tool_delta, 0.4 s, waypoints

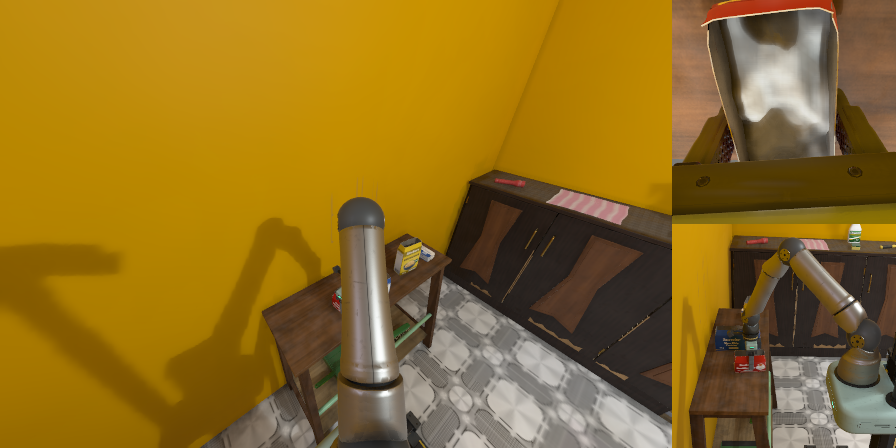R 55 784 578, 0 100 0, 73 0 69, 65. Base. Camera 1536, 0 55 84, 100 0 0

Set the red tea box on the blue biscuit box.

R501502462500500498494 B500500500
